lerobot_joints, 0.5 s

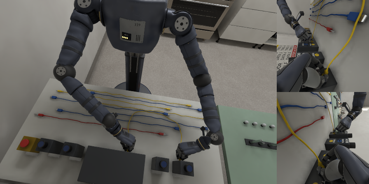R joints 64 13 -99 67 60 -15 -40, 624 73 41, 64 7 -77, -10 99 1, 0, tips 18 37 123, 16 59 125, 6 45 63, -10 43 56, -22 42 51. L joints 31 39 -18 55 94 -66 -134, 621 374 44, 64 -7 -76, 10 99 0, 0, tips 16 -38 124, 17 -60 126, 7 -45 63, -11 -43 56, -22 -42 51. Torso joints 816. Base. Camera 698 86 850, -49 -1 -87, -14 99 7
{"right_j1.pos": 64.5, "right_j2.pos": 12.9, "right_j3.pos": -99.0, "right_j4.pos": 66.7, "right_j5.pos": 59.9, "right_j6.pos": -15.5, "right_j7.pos": -40.3, "right_grip.pos": 0, "right_thumb_x.pos": 18.0, "right_thumb_y.pos": 36.7, "right_thumb_z.pos": 123.3, "right_index_x.pos": 16.5, "right_index_y.pos": 59.3, "right_index_z.pos": 125.4, "right_middle_x.pos": 6.5, "right_middle_y.pos": 44.9, "right_middle_z.pos": 63.2, "right_ring_x.pos": -9.8, "right_ring_y.pos": 43.1, "right_ring_z.pos": 55.6, "right_little_x.pos": -22.0, "right_little_y.pos": 42.0, "right_little_z.pos": 50.6, "left_j1.pos": 31.0, "left_j2.pos": 39.0, "left_j3.pos": -18.4, "left_j4.pos": 55.4, "left_j5.pos": 94.2, "left_j6.pos": -65.8, "left_j7.pos": -133.6, "left_grip.pos": 0, "left_thumb_x.pos": 16.3, "left_thumb_y.pos": -37.7, "left_thumb_z.pos": 123.8, "left_index_x.pos": 17.0, "left_index_y.pos": -60.3, "left_index_z.pos": 125.6, "left_middle_x.pos": 6.7, "left_middle_y.pos": -44.7, "left_middle_z.pos": 62.5, "left_ring_x.pos": -10.5, "left_ring_y.pos": -42.9, "left_ring_z.pos": 56.3, "left_little_x.pos": -21.7, "left_little_y.pos": -41.9, "left_little_z.pos": 51.2, "t1.pos": 816.2, "forward.pos": 0.0, "left.pos": 0.0, "turn_left.pos": 0.0}

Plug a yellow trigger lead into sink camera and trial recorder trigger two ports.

{"right_j1.pos": 63.8, "right_j2.pos": 12.9, "right_j3.pos": -97.8, "right_j4.pos": 67.2, "right_j5.pos": 57.6, "right_j6.pos": -16.4, "right_j7.pos": -39.1, "right_grip.pos": 12, "right_thumb_x.pos": 15.5, "right_thumb_y.pos": 28.7, "right_thumb_z.pos": 124.3, "right_index_x.pos": 14.9, "right_index_y.pos": 66.3, "right_index_z.pos": 125.5, "right_middle_x.pos": 6.5, "right_middle_y.pos": 43.9, "right_middle_z.pos": 70.4, "right_ring_x.pos": -9.8, "right_ring_y.pos": 40.8, "right_ring_z.pos": 61.9, "right_little_x.pos": -22.0, "right_little_y.pos": 40.8, "right_little_z.pos": 54.7, "left_j1.pos": 30.9, "left_j2.pos": 39.2, "left_j3.pos": -18.2, "left_j4.pos": 55.4, "left_j5.pos": 94.4, "left_j6.pos": -66.0, "left_j7.pos": -133.8, "left_grip.pos": 12, "left_thumb_x.pos": 14.7, "left_thumb_y.pos": -27.4, "left_thumb_z.pos": 123.5, "left_index_x.pos": 15.0, "left_index_y.pos": -65.3, "left_index_z.pos": 125.0, "left_middle_x.pos": 6.7, "left_middle_y.pos": -42.7, "left_middle_z.pos": 70.8, "left_ring_x.pos": -10.5, "left_ring_y.pos": -40.9, "left_ring_z.pos": 60.3, "left_little_x.pos": -21.8, "left_little_y.pos": -40.7, "left_little_z.pos": 55.3, "t1.pos": 816.2, "forward.pos": 0.3, "left.pos": 0.0, "turn_left.pos": 0.0}
